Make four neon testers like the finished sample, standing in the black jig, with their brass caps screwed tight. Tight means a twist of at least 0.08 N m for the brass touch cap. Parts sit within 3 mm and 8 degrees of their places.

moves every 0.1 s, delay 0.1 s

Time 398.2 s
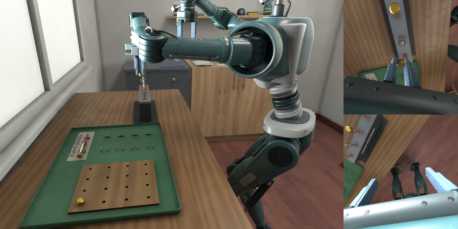C522 R515530553500600500555500584110e565508599 L465562520501600499597499474017e484523449

L503510518500494500500
L501507508
L501505503
L500503500
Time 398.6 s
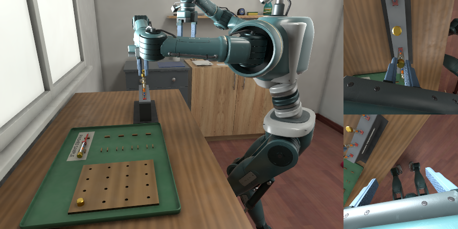C522 R515531553500600500555500584110e565508599 L466565525501600499598499479017e483523454

hold
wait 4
L501500499
L501501500
L500503501
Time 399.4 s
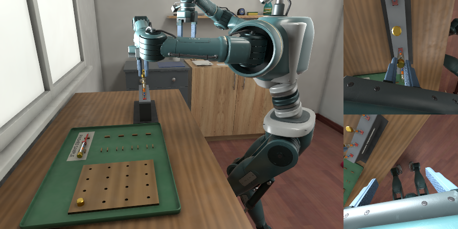C522 R515530553500600500555500584110e565508599 L466566524501600499598499479017e483524453

L500503501
L500503500
hold
hold
